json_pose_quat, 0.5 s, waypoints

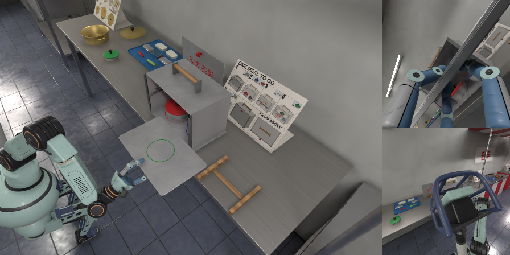R 409 -442 134, 88 0 47, 47 1 -88, 24, tips 0 -6 146, 23 15 148, -23 15 147. Base. Camera 234 -1001 938, 41 54 -73, 80 -59 1
{"arm": {"position": [0.409, -0.442, 0.134], "rotation": [0.611, -0.364, 0.366, -0.600], "gripper": 0.024, "thumb": [0.000, -0.006, 0.146], "index": [0.023, 0.015, 0.148], "middle": [-0.023, 0.015, 0.147]}, "base": [0.000, 0.000, 0.000]}

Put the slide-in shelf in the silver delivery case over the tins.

{"arm": {"position": [0.409, -0.441, 0.135], "rotation": [0.612, -0.361, 0.364, -0.602], "gripper": 0.010, "thumb": [0.000, 0.005, 0.140], "index": [0.021, 0.005, 0.146], "middle": [-0.022, 0.005, 0.145]}, "base": [-0.003, 0.073, 0.000]}
